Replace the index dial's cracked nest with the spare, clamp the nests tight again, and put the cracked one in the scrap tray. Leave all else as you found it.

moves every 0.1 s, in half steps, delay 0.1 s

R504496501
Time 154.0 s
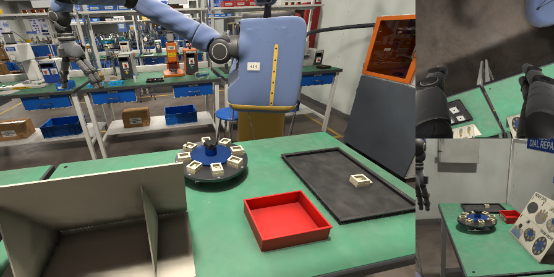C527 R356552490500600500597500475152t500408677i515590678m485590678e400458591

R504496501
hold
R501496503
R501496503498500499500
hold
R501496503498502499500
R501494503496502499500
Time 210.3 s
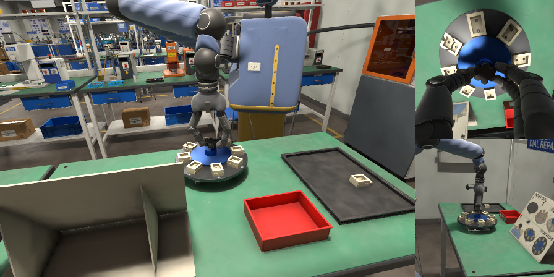C527 R498589415501600500600499500036t500471676i515529678m485529678e422477488

R503492503499432502500
R503492503500432500500
R501494503500434500500
R501494503500434500500
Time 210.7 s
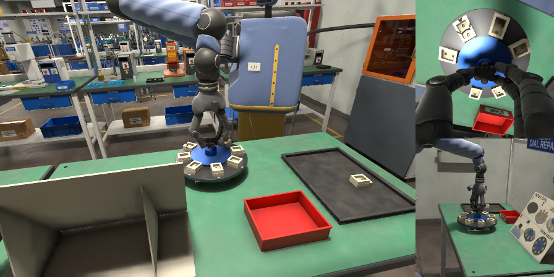C527 R498589415501600500588499547036t500471676i515529678m485529678e422475489

R503492503499432502500
R503494503499434502500
R501494503500434500500
R501494503500434500500
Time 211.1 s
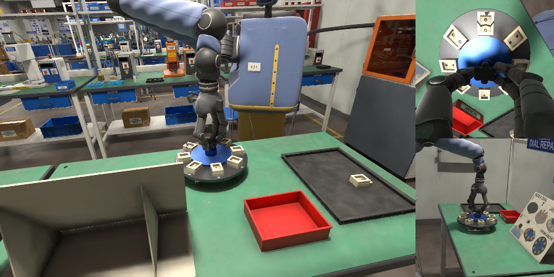C527 R498589415500600500556500583036t500471676i515529678m485529678e423474489

R501494503500432500500
R501494503500432500500
R501492503500434500500
R501494503499434502500
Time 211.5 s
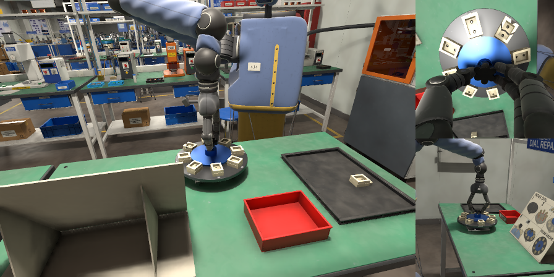C527 R498589415500600501510499599036t500471676i515529678m485529678e424473489

R501494503499434502500
R501492503500434500500
R501492503500434500500
R501494503500434500500
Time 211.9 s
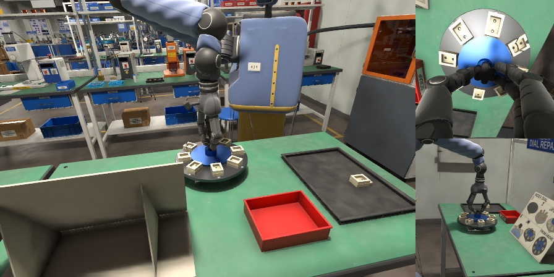C527 R498589415500600501463499593036t500471676i515529678m485529678e425471489

R501494503500434500500
R501494503500434500500
R501492503500434500500
R499492502500434500500
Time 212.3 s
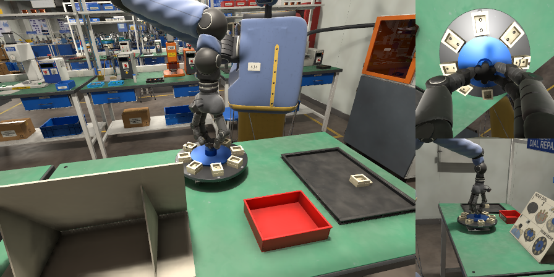C527 R498589415500600500424500565036t500471676i515529678m485529678e426469489

R499494502498432499500
R501492503498432499500
R501492503500434500500
R501494503500434500500
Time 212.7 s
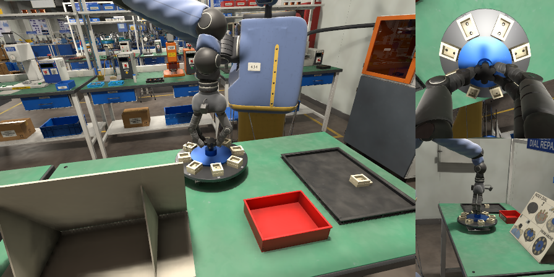C527 R498589415500600500402500521036t500471676i515529678m485529678e426468490

R501494503500434500500
R501494503500434500500
R502494501500434500500
R502492501500434500500
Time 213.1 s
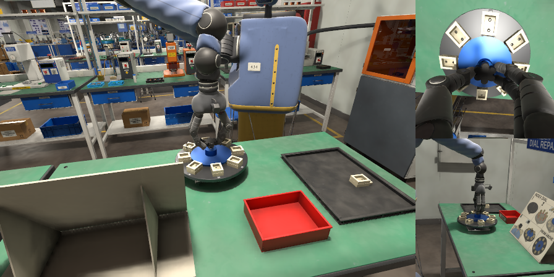C527 R498589415500600500404500473036t500471676i515529678m485529678e427466490

R501492503500434500500
R501492503500450500500
R501492503500476500500
hold
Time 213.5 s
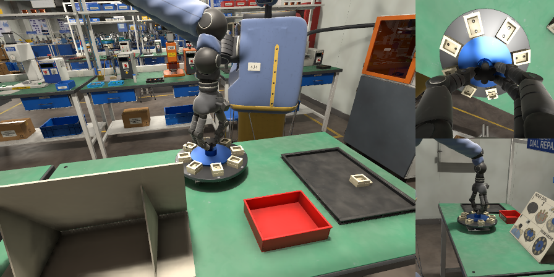C527 R498589415500600500422500437036t500471676i515529678m485529678e428464490

hold
R501496503500500500500
hold
hold
hold
R502498501500500500500
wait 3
Rt500524491i500480494m500481494
Rt500511497i500491498m500491498
Rt500499500i500501500m500501500
Rt500498500i500502500m500502500
